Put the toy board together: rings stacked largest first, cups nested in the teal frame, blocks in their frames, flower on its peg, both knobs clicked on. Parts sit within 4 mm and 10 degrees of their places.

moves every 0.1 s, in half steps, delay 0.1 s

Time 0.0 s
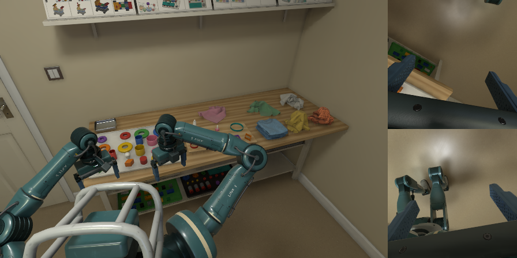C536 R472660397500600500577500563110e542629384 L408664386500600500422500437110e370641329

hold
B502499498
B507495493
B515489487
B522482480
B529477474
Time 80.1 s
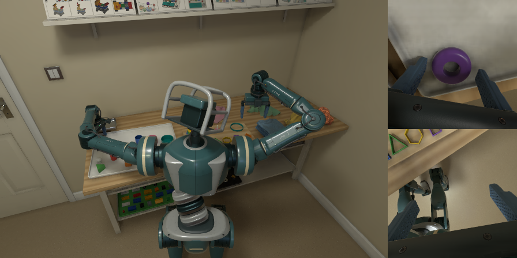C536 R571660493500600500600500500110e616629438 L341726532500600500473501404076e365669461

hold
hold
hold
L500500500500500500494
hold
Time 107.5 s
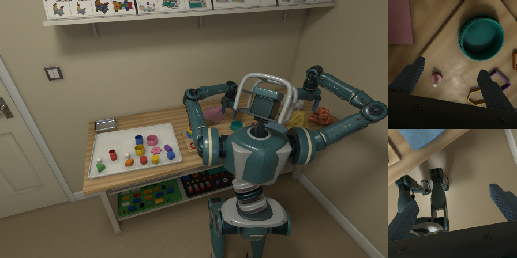C536 R641660507500600500600500500110e687629452 L547703563500600500565500424082e485645517

L411500518501502502500
L412500520
L414498519
L412496520
L411494518498502501500
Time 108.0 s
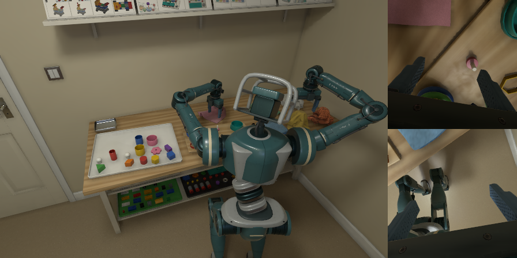C536 R641660507500600500600500500110e687629452 L523702568500600501565501424082e471647512

L412494515e462502478
L415496512
L416494506
L417494499500502500500
L415494493
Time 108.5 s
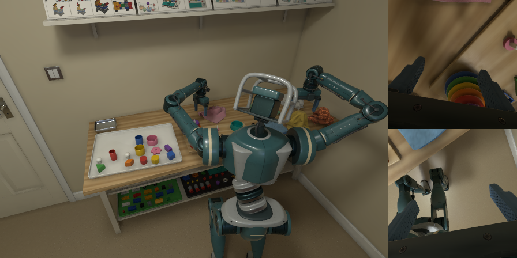C536 R641660507500600500600500500110e687629452 L500701571500600500564500423082e461649505

L411494486
L413494480
L415496475
L420498465e456504451
L423498457
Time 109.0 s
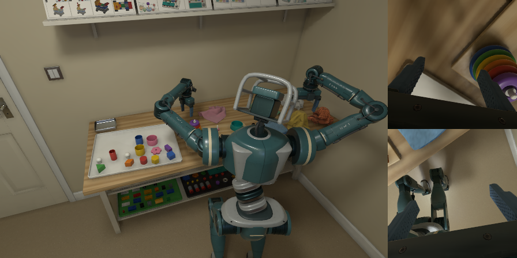C536 R641660507500600500600500500110e687629452 L475700564500600500563500423082e449651494

L424496451
L425498448
L430496445
L434494445
L434496445
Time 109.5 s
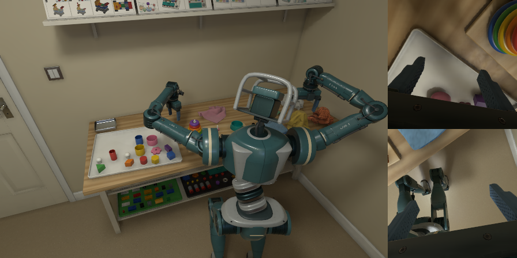C536 R641660507500600500600500500110e687629452 L457699552500600501563501423082e438656478

L430498445
L429498444
L431496443
L433494443
L433498443
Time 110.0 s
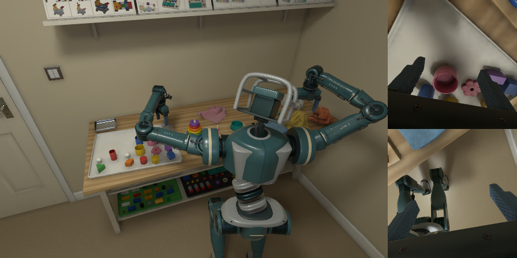C536 R641660507500600500600500500110e687629452 L439698536500600501563501423082e432664463

L437506446
L445518451
L460532465
L476542482
L490540494
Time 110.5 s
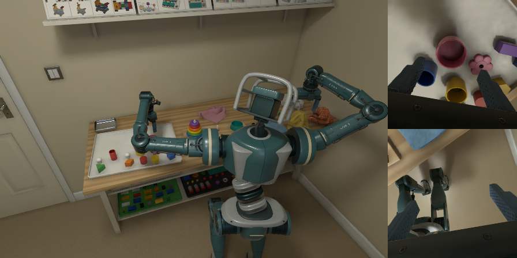C536 R641660507500600500600500500110e687629452 L425702524500600501563500423082e430671452

L496532500
L498518501
hold
hold
hold
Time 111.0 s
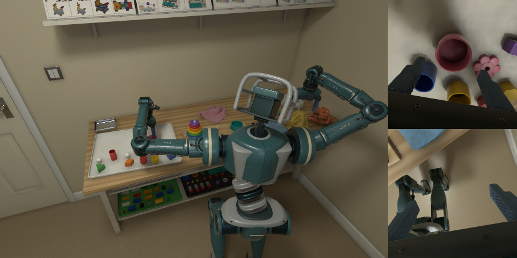C536 R641660507500600500600500500110e687629452 L424708524500600500563500423082e430672452

hold
L500506500
L500516500
L501528502
L503534505
L503534505
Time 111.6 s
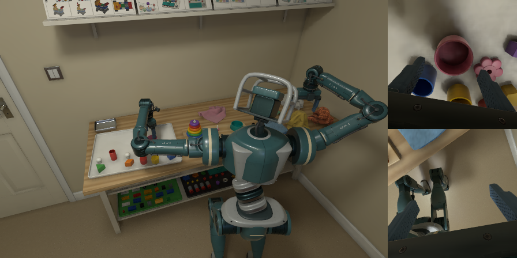C536 R641660507500600500600500500110e687629452 L425713524500600500563500423082e430673451

L502532503
L501528502
L501520502
L502516499
L502514499
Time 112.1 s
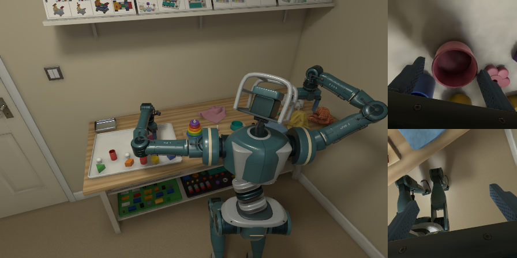C536 R641660507500600500600500500110e687629452 L425720525500600500563500423082e430673451

L502510499
hold
hold
L500500500500500500496
hold
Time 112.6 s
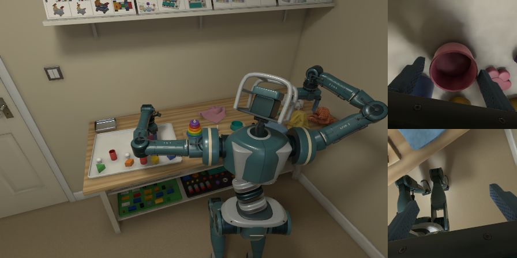C536 R641660507500600500600500500110e687629452 L425721525500600500563500423080e430673450

L500500500500500500496
L500500500500500500496
L500500500500500500496
L500500500500500500496
L500500500500500500496
